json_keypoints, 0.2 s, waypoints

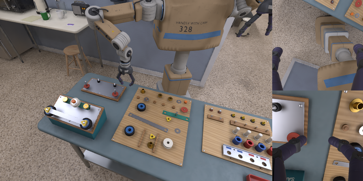R 196 -432 995, 0 -1 -100, 40 92 0, 39, tips 0 -28 146, 0 28 147. L 282 201 1341, 0 0 -100, 0 -100 0, 126, tips 0 75 146, 0 -74 147. Base. Camera 915 -449 1653, -70 8 -71, 11 99 0
{"right": {"points": [195.1, -431.0, 1115.2, 183.8, -458.9, 995.3, 207.4, -404.6, 995.1], "thumb": [0.0, -28.2, 146.1], "index": [0.0, 27.6, 146.7]}, "left": {"points": [282.4, 200.6, 1460.7, 282.3, 127.7, 1340.7, 282.1, 273.8, 1340.8], "thumb": [0.0, 74.6, 146.0], "index": [0.0, -74.0, 146.6]}, "base": [0.0, 0.0, 0.000]}

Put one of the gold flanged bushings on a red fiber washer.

{"right": {"points": [189.5, -360.3, 1099.0, 183.8, -386.5, 979.0, 195.2, -334.3, 979.0], "thumb": [0.0, -27.2, 146.1], "index": [0.0, 26.6, 146.7]}, "left": {"points": [282.2, 200.7, 1460.8, 282.2, 127.6, 1340.9, 282.0, 273.7, 1340.8]}, "base": [-0.1, -0.2, 0.000]}
